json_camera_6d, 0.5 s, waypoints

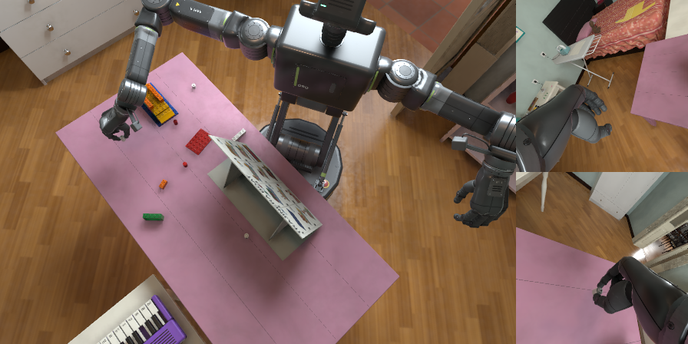R -478 -121 1213, -2 37 93, -94 31 -15, 5, tips 15 31 124, 16 57 126, 6 45 66, -10 42 58, -21 41 53. L 494 88 854, -3 36 93, 8 -93 37, 26, tips 15 -26 124, 21 -67 126, 4 -67 125, -12 -68 122, -28 -70 109. Base. Camera 1223, 3 -37 -93
{"right": {"position": [-0.478, -0.121, 1.213], "rotation": [0.346, 0.875, -0.339, -0.938, 0.313, -0.149], "gripper": 0.005, "thumb": [0.015, 0.031, 0.124], "index": [0.016, 0.057, 0.126], "middle": [0.006, 0.045, 0.066], "ring": [-0.010, 0.042, 0.058], "little": [-0.021, 0.041, 0.053]}, "left": {"position": [0.494, 0.088, 0.854], "rotation": [-0.996, -0.086, 0.001, 0.081, -0.927, 0.365], "gripper": 0.026, "thumb": [0.015, -0.026, 0.124], "index": [0.021, -0.067, 0.126], "middle": [0.004, -0.067, 0.125], "ring": [-0.012, -0.068, 0.122], "little": [-0.028, -0.070, 0.109]}, "base": [0.000, 0.000, 0.000]}

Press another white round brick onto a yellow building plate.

{"right": {"position": [-0.466, -0.300, 1.284], "rotation": [-0.107, 0.923, -0.369, -0.994, -0.108, 0.018], "gripper": 0.000, "thumb": [0.016, 0.038, 0.122], "index": [0.017, 0.050, 0.124], "middle": [0.006, 0.044, 0.066], "ring": [-0.010, 0.042, 0.058], "little": [-0.021, 0.040, 0.053]}, "left": {"position": [0.495, 0.087, 0.854], "rotation": [-0.996, -0.086, 0.001, 0.081, -0.927, 0.366], "gripper": 0.026, "thumb": [0.015, -0.026, 0.124], "index": [0.021, -0.067, 0.126], "middle": [0.004, -0.067, 0.125], "ring": [-0.012, -0.069, 0.122], "little": [-0.028, -0.070, 0.109]}, "base": [0.000, 0.000, 0.000]}
